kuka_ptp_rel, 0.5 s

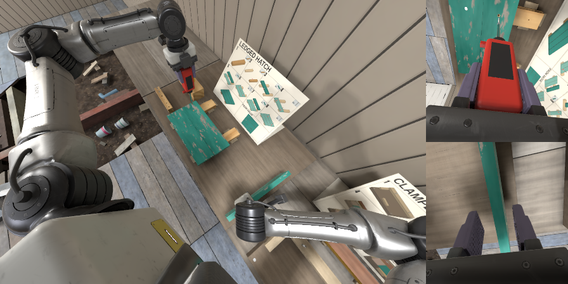R joints 85 18 -117 143 54 -91 -35, 278 -75 151, 29 -8 -96, -26 -96 0, 42. L joints 94 72 -90 105 99 -91 108, 470 408 304, -3 -13 -99, 96 -27 0, 42. Torso joints 349. Base. Head 41 68. Camera 203 37 713, 28 25 -93, 66 -75 0

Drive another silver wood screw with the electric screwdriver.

L: PTP_REL {A1 -3.35, A2 0.32, A3 -0.99, A4 0.32, A5 -2.06, A6 3.74, A7 -0.53}
L: GRIP(31.0)
